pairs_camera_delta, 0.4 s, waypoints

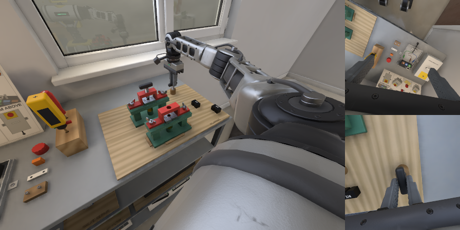R 4 -179 691, 0 72 69, -58 -56 58, 17. L -378 -84 -20, 0 72 69, -67 51 -53, 110. Base. Head -48 44. Camera 430, 0 -72 -69

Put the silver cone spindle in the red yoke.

R: position x=+0 y=-9 z=-8 grip=-17 | base forward=+0 left=+0 turn_left=+0.0
